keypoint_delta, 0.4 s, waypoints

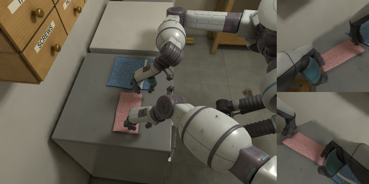R -9 774 570, -1 100 -5, -99 0 10, 37, tips 21 30 153, 30 87 155, 6 87 155. L -28 775 376, 0 100 4, 100 1 -9, 39, tips 21 -29 153, 30 -88 155, 6 -88 154. Camera 845, -4 81 58, 100 5 0

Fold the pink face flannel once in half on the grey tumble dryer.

R513435535531501496465500502t500482500i500517500m500518500 L506436463532500497467499503t500518500i500482500m500483500
